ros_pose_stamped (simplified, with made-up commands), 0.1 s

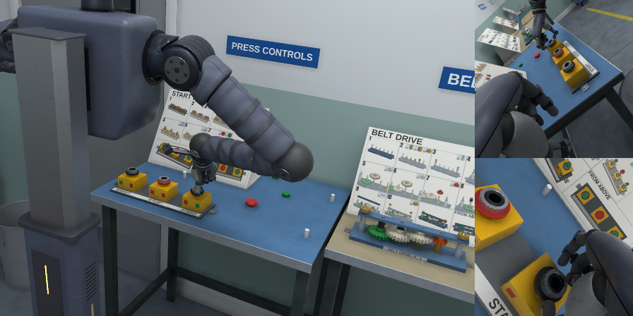R 320 -155 59, 0 -1 -100, 94 34 0, 30, tips 16 16 107, 16 78 107, 7 44 74, -10 41 66, -21 39 59. L 398 359 171, -5 -26 -97, 16 95 -26, 19, tips 15 -23 125, 15 -70 125, 6 -43 74, -10 -41 66, -22 -39 59. Camera -843 -676 700, 88 30 -38, 36 -93 8
right_pose: {position: {x: 0.3199, y: -0.1554, z: 0.0585}, orientation: {x: 0.575, y: 0.818, z: -0.004, w: 0.003}}
right_gripper: {position: 0.0295}
right_thumb: {thumb_x: 0.0156, thumb_y: 0.0163, thumb_z: 0.1072}
right_index: {index_x: 0.0159, index_y: 0.0777, index_z: 0.1075}
right_middle: {middle_x: 0.0067, middle_y: 0.0439, middle_z: 0.0739}
right_ring: {ring_x: -0.0098, ring_y: 0.0408, ring_z: 0.0655}
right_little: {little_x: -0.0210, little_y: 0.0393, little_z: 0.0593}
left_pose: {position: {x: 0.3979, y: 0.3591, z: 0.1709}, orientation: {x: -0.084, y: -0.988, z: 0.130, w: 0.012}}
left_gripper: {position: 0.0191}
left_thumb: {thumb_x: 0.0148, thumb_y: -0.0228, thumb_z: 0.1249}
left_index: {index_x: 0.0153, index_y: -0.0704, index_z: 0.1254}
left_middle: {middle_x: 0.0063, middle_y: -0.0433, middle_z: 0.0742}
left_ring: {ring_x: -0.0097, ring_y: -0.0407, ring_z: 0.0657}
left_little: {little_x: -0.0216, little_y: -0.0390, little_z: 0.0593}

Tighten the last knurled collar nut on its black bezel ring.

right_pose: {position: {x: 0.3207, y: -0.1558, z: 0.0584}, orientation: {x: 0.467, y: 0.884, z: 0.001, w: -0.001}}
right_gripper: {position: 0.0298}
right_thumb: {thumb_x: 0.0157, thumb_y: 0.0163, thumb_z: 0.1072}
right_index: {index_x: 0.0165, index_y: 0.0781, index_z: 0.1072}
right_middle: {middle_x: 0.0067, middle_y: 0.0439, middle_z: 0.0740}
right_ring: {ring_x: -0.0098, ring_y: 0.0400, ring_z: 0.0658}
right_little: {little_x: -0.0208, little_y: 0.0393, little_z: 0.0594}
left_pose: {position: {x: 0.3981, y: 0.3593, z: 0.1708}, orientation: {x: -0.084, y: -0.988, z: 0.130, w: 0.012}}
left_gripper: {position: 0.0192}
left_thumb: {thumb_x: 0.0149, thumb_y: -0.0229, thumb_z: 0.1250}
left_index: {index_x: 0.0152, index_y: -0.0698, index_z: 0.1254}
left_middle: {middle_x: 0.0062, middle_y: -0.0434, middle_z: 0.0744}
left_ring: {ring_x: -0.0097, ring_y: -0.0405, ring_z: 0.0651}
left_little: {little_x: -0.0213, little_y: -0.0392, little_z: 0.0586}
